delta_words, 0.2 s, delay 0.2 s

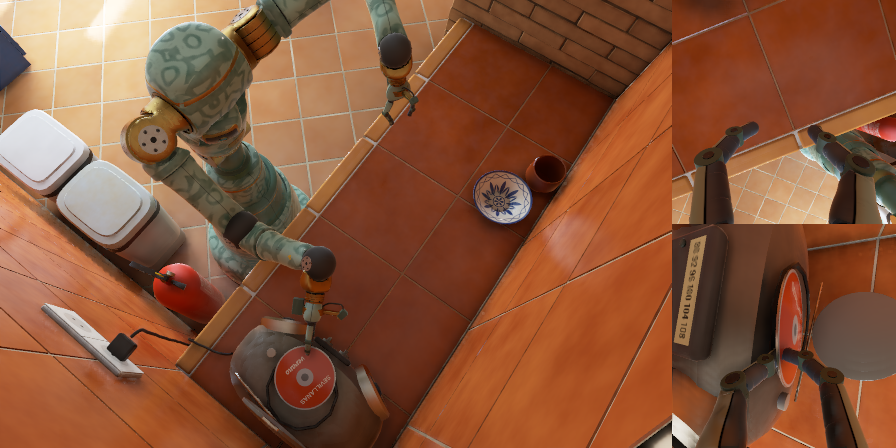R -67 942 76, -13 40 -91, -5 -92 -39, 0, tips 0 -5 96, 0 3 96. L 136 935 595, 16 94 -30, -88 0 -48, 37, tips 0 24 97, 0 -24 97. Camera 1093, -1 94 34, 100 1 0

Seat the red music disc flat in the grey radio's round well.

R down 2 away 1 tipaway 2t500507496i500492496 L right 0t500501500i500499500
